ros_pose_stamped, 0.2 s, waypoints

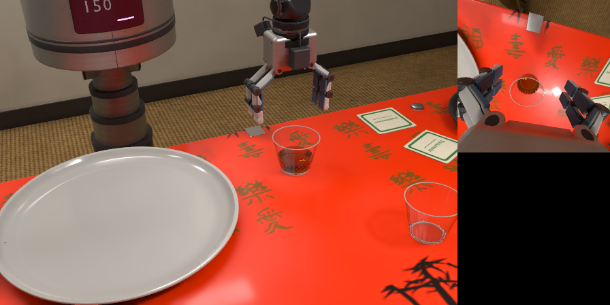R 452 274 98, 0 0 -100, 0 100 0, 120. Camera 1260 -115 570, -80 26 -53, 34 94 -4
pose: {position: {x: 0.4521, y: 0.2741, z: 0.0978}, orientation: {x: 0.000, y: -1.000, z: 0.000, w: 0.000}}
gripper: {position: 0.1198}

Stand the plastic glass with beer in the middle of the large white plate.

pose: {position: {x: 0.4758, y: 0.2756, z: 0.0947}, orientation: {x: 0.000, y: -1.000, z: 0.000, w: 0.000}}
gripper: {position: 0.1200}
